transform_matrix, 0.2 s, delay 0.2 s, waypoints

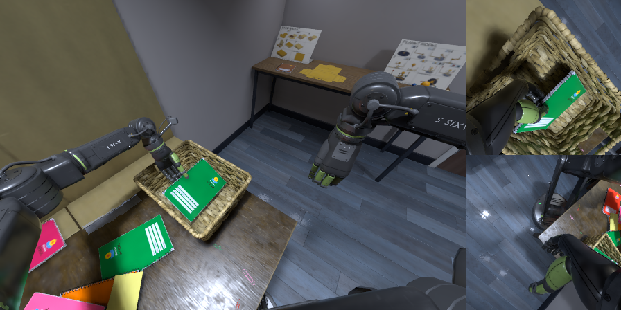R 365 -326 1000, 50 -31 -81, -69 43 -59, 80, tips 15 -1 125, 22 94 126, 4 94 125, -13 95 122, -27 94 107. L 503 112 850, -65 -59 -49, -47 -20 86, 2, tips 16 -49 122, 21 -67 124, 4 -64 125, -13 -62 121, -27 -64 109. Base. Head -8 46. Camera 103 -12 1357, 69 -10 -72, -14 -99 0
right matrix: -0.526 -0.686 0.503 0.365 -0.850 0.425 -0.310 -0.326 -0.001 -0.591 -0.807 1.000; gripper: 0.080; thumb: 0.015 -0.001 0.125; index: 0.022 0.094 0.126; middle: 0.004 0.094 0.125; ring: -0.013 0.095 0.122; little: -0.027 0.094 0.107
left matrix: 0.601 -0.470 -0.646 0.503 -0.785 -0.195 -0.588 0.112 0.150 0.861 -0.487 0.850; gripper: 0.002; thumb: 0.016 -0.049 0.122; index: 0.021 -0.067 0.124; middle: 0.004 -0.064 0.125; ring: -0.013 -0.062 0.121; little: -0.027 -0.064 0.109
base: 0.000 0.000 0.000
head: -0.139 0.801

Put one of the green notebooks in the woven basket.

right matrix: -0.532 -0.684 0.499 0.365 -0.847 0.429 -0.314 -0.327 0.000 -0.590 -0.808 1.000; index: 0.021 0.095 0.126; little: -0.027 0.096 0.107
left matrix: 0.591 -0.473 -0.654 0.502 -0.793 -0.191 -0.578 0.113 0.149 0.860 -0.488 0.833; gripper: 0.000; thumb: 0.014 -0.068 0.111; index: 0.020 -0.054 0.120; middle: 0.004 -0.057 0.122; ring: -0.012 -0.059 0.120
base: 0.000 0.000 -0.001
head: -0.137 0.801
